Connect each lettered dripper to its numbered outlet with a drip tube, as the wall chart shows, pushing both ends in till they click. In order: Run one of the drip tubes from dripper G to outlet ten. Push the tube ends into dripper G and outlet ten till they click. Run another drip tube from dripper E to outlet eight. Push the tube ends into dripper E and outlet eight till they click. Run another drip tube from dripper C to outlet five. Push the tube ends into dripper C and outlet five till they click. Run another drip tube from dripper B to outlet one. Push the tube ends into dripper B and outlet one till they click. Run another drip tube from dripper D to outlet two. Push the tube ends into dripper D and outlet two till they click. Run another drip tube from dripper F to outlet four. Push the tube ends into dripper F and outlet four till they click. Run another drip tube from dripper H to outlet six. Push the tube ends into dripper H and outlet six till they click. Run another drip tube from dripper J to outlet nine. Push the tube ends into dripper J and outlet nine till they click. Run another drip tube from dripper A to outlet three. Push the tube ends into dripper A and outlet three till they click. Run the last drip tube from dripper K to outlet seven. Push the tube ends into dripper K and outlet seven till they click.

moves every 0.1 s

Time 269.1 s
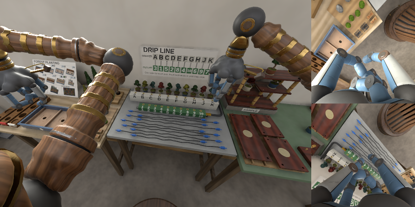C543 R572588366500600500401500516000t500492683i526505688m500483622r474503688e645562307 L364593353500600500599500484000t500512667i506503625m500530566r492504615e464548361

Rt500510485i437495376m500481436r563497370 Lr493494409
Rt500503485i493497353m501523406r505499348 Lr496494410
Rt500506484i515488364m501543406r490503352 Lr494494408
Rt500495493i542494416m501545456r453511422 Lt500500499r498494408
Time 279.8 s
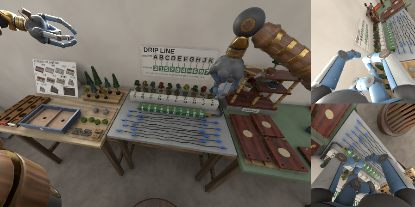C543 R573588366500600500401500516000t500490664i522500679m500469567r477500679e646563307 L386543433590533530530504405000t500511666i522500679m500529567r478500679e351554317

L481495495495495494500e498495496
L482496495495495494500e498496496
L483495496496496494500e500497497
L485496496497496495500e499497499
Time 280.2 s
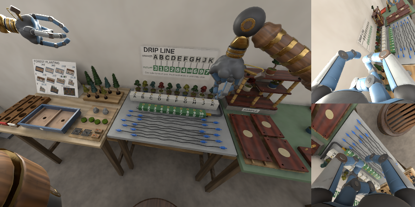C543 R573588366500600500401500516000t500490664i522500679m500469567r477500679e646562307 L378541432590527534537495407000t500511666i522500679m500529567r478500679e349552313

L487496497497496495500e499497498
L488496497497496496500e500498499
L489496496498497497500e500498500
L491497496499498497500e501498501
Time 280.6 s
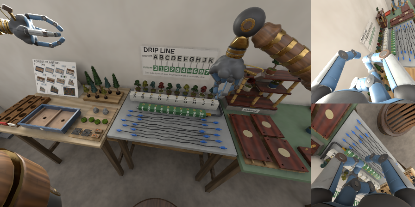C543 R573588366500600500401500516000t500490664i522500679m500469567r477500679e646563307 L372540431590523538541489409000t500511666i522500679m500529567r478500679e347551311

L493497497499498497500
L495498498
L497497498499499499500
hold
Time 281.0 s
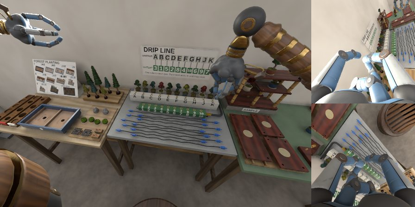C543 R573588366500600500401500516000t500490664i522500679m500469567r477500679e646562307 L370539431590521539542486410000t500511666i522500679m500529567r478500679e347550310

hold
hold
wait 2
L503498497
hold
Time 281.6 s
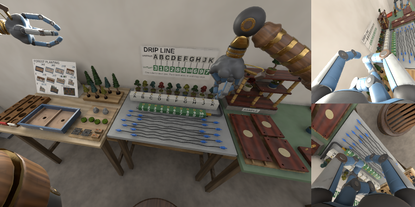C543 R573588366500600500401500516000t500490664i522500679m500469567r477500679e646562307 L370539430590521539542486410000t500511666i522500679m500529567r478500679e347550310

hold
hold
R502503498e501499499 L507505496502504503500
R504506497e505494494 L513512492505509507500e508509516
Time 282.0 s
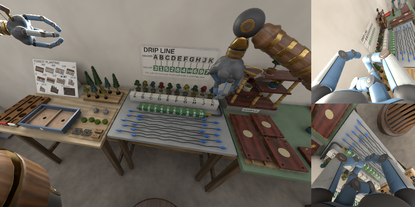C543 R573589366500600500401500516000t500490664i522500679m500469567r477500679e647563307 L372541430590523536539490408000t500511666i522500679m500529567r478500679e347550310

R507510495e509490488 L521521487508516511500e513517523
R509513494e511489485 L527529482510521514500e515519527
R510515493e512488483 L533533479511525517500e516511525
R511517492500501500500e512488482 L536535478512527519500e515503521
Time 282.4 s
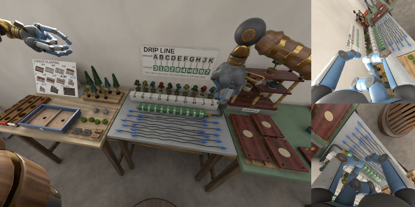C543 R576595364500600500401500516000t500490664i522500679m500469567r477500679e651557300 L384555421591540512508510401000t500511666i522500679m500529567r478500679e351557317

R511517492e511487482 L537535477513528520500e512498517
R511517492e510487483 L536536477513528521500e509494511
R511517492e509488484 L536535476513528520500e507493509
R511517493e507497487 L536535476513528520500e504494506
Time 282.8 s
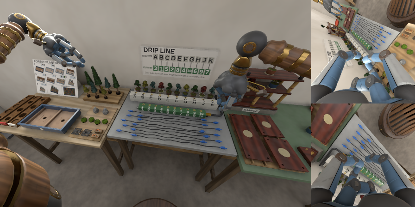C543 R581603361501600500401501517000t500490664i522500679m500469567r478500679e656551292 L398573411575565487463526411000t500511666i522500679m500529567r478500679e352557320

R510517493500501499500e505505493 L536536477513528520500e505496506
R510518494500501498500e504507496 L537535477512528520500e506496506
R511518494500501497500 L538535477512527520500e504486502
R511518492499501496500 L538535476513527520500e504480501
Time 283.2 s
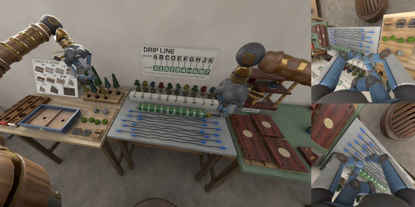C543 R585612358504600499402504518000t500490664i522500679m500469567r478500679e658553288 L413590401544587477423523440000t500511666i522500679m500529567r478500679e353554320

R510517492499500496500 L537536474513527519500e505485503
R510517492500500496500 L537537474513527519500e507492507
R510517493500501496500 L537537475513527519500e509493510
R509518493499501497500 L537536475513527519500e512492513
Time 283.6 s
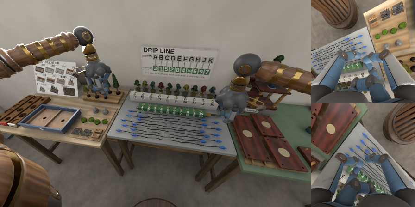C543 R590620356510599498402510519000t500490664i522500679m500469567r478500679e659555287 L428607391508599485402505481000t500511666i522500679m500529567r478500679e355548321

R509518493499500497500 L537537474513527519500e516492517
R509517493500500496500 L536537474512525517500e520494521
R509516493500501496500 L533535476509517512500
R508515494500501497500 L529533479505509506500
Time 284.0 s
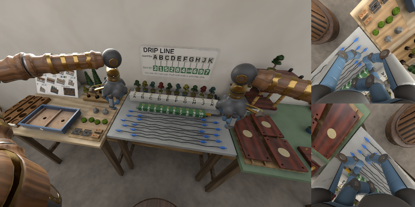C543 R593628353515599497403515519000t500490664i522500679m500469567r478500679e660558285 L442624381483599502402483511000t500511666i522500679m500529567r478500679e361546329

R506511495500500498500 L522525484
R504507497500500498500 L515516488
L507507493
L502502497
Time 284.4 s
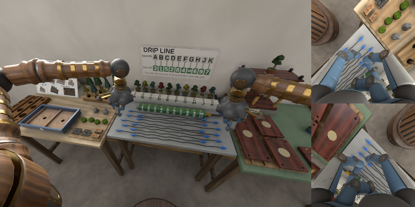C543 R595630352517599497403517520000t500490664i522500679m500469567r478500679e661559284 L447630377482598503402482512000t500511666i522500679m500529567r478500679e365550333

hold
hold
hold
hold
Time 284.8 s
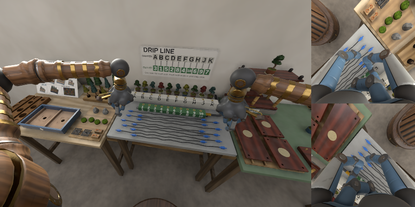C543 R595630352517598497403517519000t500490664i522500679m500469567r478500679e660559284 L448630377483598502402483512000t500511666i522500679m500529567r478500679e365550333

L499499499
L498500500
hold
hold
hold
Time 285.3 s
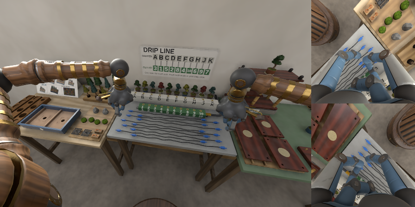C543 R595630352517598497403517519000t500490664i522500679m500469567r478500679e660559284 L447630378483598502402483512000t500511666i522500679m500529567r478500679e365550333

Lt500494503
Lt500490498
Lt500482483
L500499499t500482481
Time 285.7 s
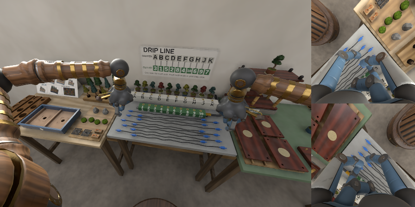C543 R595630352517598497403517519000t500490664i522500679m500469567r478500679e660559284 L447630378483598502402483512000t500495656i522500679m500529567r478500679e365550333

Lt500485482
Lt500487487
Lt500488488
Lt500489487
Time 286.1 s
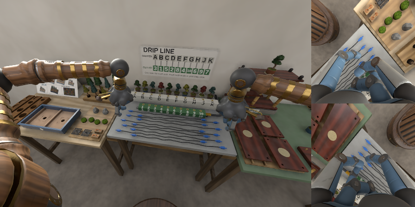C543 R595630352517598497403517519000t500490664i522500679m500469567r478500679e660559284 L447630378483598502402483512000t500478638i522500679m500529567r478500679e365550333

Lt500489484
Lt500491485
Lt500494488
hold
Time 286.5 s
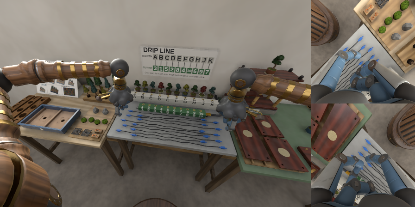C543 R595630352517598497403517519000t500490664i522500679m500469567r478500679e660559284 L447630378483598502402483512000t500468623i522500679m500529567r478500679e365550333

Rt500503503 Lt500498496
Rt500507503
Rt500513493 Lt500498497
Rt500517483 Lt500498498
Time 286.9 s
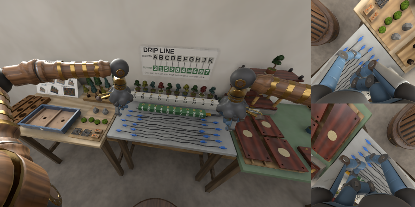C543 R595630352517598497403517519000t500501662i522500679m500469567r478500679e660559284 L447630378483598502402483512000t500468624i522500679m500529567r478500679e365550333

Rt500517481
Rt500513484 Lt500498497
Rt500511488
Rt500511488
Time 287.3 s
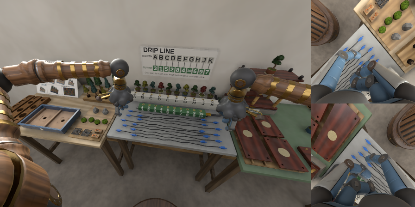C543 R595630352517598497403517519000t500519641i522500679m500469567r478500679e660559284 L447630378483598502402483512000t500467625i522500679m500529567r478500679e365550333

Rt500511487 Lt500499496
Rt500511484
Rt500508486
Rt500505490
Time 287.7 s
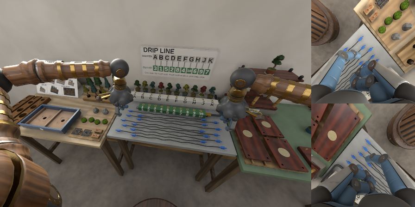C543 R595630352517598497403517519000t500531624i522500679m500469567r478500679e660559284 L447630378483598502402483512000t500468624i522500679m500529567r478500679e365550333

Rt500503493 Lt500498498
R500500498t500502495 L501500498
R501505494499500497500t500502496 L505505493501500503500
R503512490498499493500t500502497e495495508 L511511487501501507500e519497517
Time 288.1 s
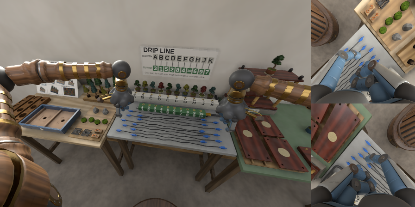C543 R596632351520598496404520519000t500532623i522500679m500469567r478500679e660559285 L449632376480598503403479512000t500467625i522500679m500529567r478500679e366550334

R503522485498499488500t500502498e489480516 L520521480501501513500e538496531
R504530480497499483500t500502498e483478525 L527529475502501517500t500499496e554504542
R501534481497498481500t500502498e476485536 L528533475503501519500t500499495e562518544
R498534484497498481500e467486545 L527535477503501519500t500499496
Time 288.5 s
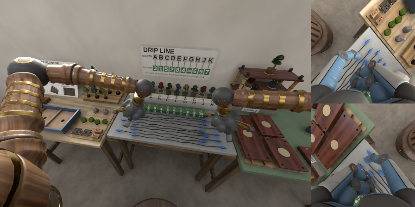C543 R597646343544590493412544515000t500533625i522500679m500469567r478500679e653551295 L458645366456590506411456513000t500467624i522500679m500529567r478500679e386552350

R496534486497499481500e462497549 L525536480503501520500
R493535489497499480500e458517552 L523536483503501520500t500498498
R490536492496499481500t500501496e455529551 L522536486503501519500
R489529495497499487500e458519541 L517530491502501513500e558516512
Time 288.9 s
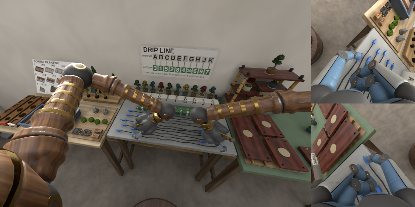C543 R595660339567573489427568511000t500533623i522500679m500469567r478500679e636555316 L468660360432573511428431512000t500467625i522500679m500529567r478500679e418564363

R490520498499499493500e469504527 L510521495501501506500e539501506
R494509499e484499513 L504509497e517497502
Rt500502498 Lt500499496
L499499499500500499500
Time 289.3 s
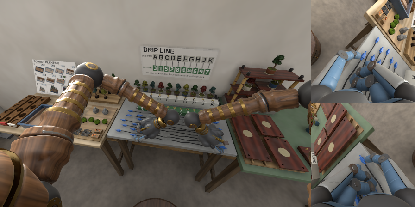C543 R594664339570570489430571511000t500533624i522500679m500470567r478500679e627556323 L469664359430571511430429512000t500467624i522500679m500529567r478500679e429564365

hold
hold
R499499499 Lt500498498
R499499499t500501496
R499499500
